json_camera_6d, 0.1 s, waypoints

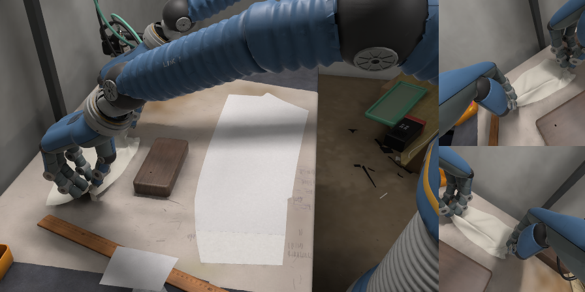R -242 -68 1155, -2 84 53, -99 -7 8, 0, tips 24 68 197, 37 85 200, 7 99 199, -22 85 194. L -283 69 969, 0 77 64, 96 18 -22, 0, tips 27 -65 195, 37 -87 198, 8 -90 198, -22 -87 193. Camera 1497, 0 -80 -60
{"right": {"position": [-0.242, -0.068, 1.155], "rotation": [-0.108, 0.530, -0.841, -0.994, -0.075, 0.080], "gripper": 0.000, "thumb": [0.024, 0.068, 0.197], "index": [0.037, 0.085, 0.200], "middle": [0.007, 0.099, 0.199], "ring": [-0.022, 0.085, 0.194]}, "left": {"position": [-0.283, 0.069, 0.969], "rotation": [0.280, -0.616, 0.736, 0.960, 0.177, -0.218], "gripper": 0.000, "thumb": [0.027, -0.065, 0.195], "index": [0.037, -0.087, 0.198], "middle": [0.008, -0.090, 0.198], "ring": [-0.022, -0.087, 0.193]}}

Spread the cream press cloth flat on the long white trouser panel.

{"right": {"position": [-0.240, -0.070, 1.154], "rotation": [-0.107, 0.529, -0.842, -0.994, -0.079, 0.076], "gripper": 0.000, "thumb": [0.027, 0.072, 0.196], "index": [0.037, 0.080, 0.198], "middle": [0.007, 0.099, 0.199], "ring": [-0.022, 0.085, 0.194]}, "left": {"position": [-0.281, 0.068, 0.968], "rotation": [0.280, -0.618, 0.734, 0.960, 0.183, -0.212], "gripper": 0.000, "thumb": [0.027, -0.067, 0.194], "index": [0.037, -0.085, 0.198], "middle": [0.008, -0.090, 0.198], "ring": [-0.022, -0.087, 0.193]}}
